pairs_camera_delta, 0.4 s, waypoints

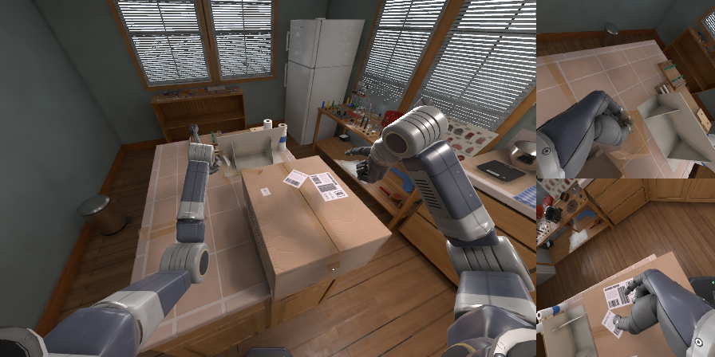R 264 -56 541, -35 -17 92, 70 61 37, 28, tips 15 17 125, 15 76 125, 7 43 74, -10 41 66, -22 39 59. L -229 -82 783, 38 -14 91, 86 -31 -40, 0, tips 16 -41 123, 22 -50 126, 4 -49 125, -12 -47 121, -27 -49 109. Base. Head 0 41. Camera 1672, 0 -75 -66

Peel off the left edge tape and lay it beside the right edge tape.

R: position x=+0 y=+0 z=+0 rotation rx=+0.0 ry=+0.3 rz=-0.3 thumb thumb_x=+0 thumb_y=+1 thumb_z=-1 index index_x=+0 index_y=+0 index_z=+0 middle middle_x=+0 middle_y=+0 middle_z=+0 ring ring_x=+0 ring_y=+0 ring_z=-1 little little_x=+0 little_y=+0 little_z=+0 | L: position x=-79 y=+10 z=-18 rotation rx=+0.0 ry=-5.7 rz=-5.0 thumb thumb_x=+2 thumb_y=-35 thumb_z=-20 index index_x=-4 index_y=+27 index_z=-15 middle middle_x=+1 middle_y=+7 middle_z=-4 ring ring_x=+1 ring_y=+3 ring_z=-2 little little_x=+0 little_y=+0 little_z=+0 | base forward=+0 left=+0 turn_left=+0.0 | head pan=+0.0 tilt=-0.1
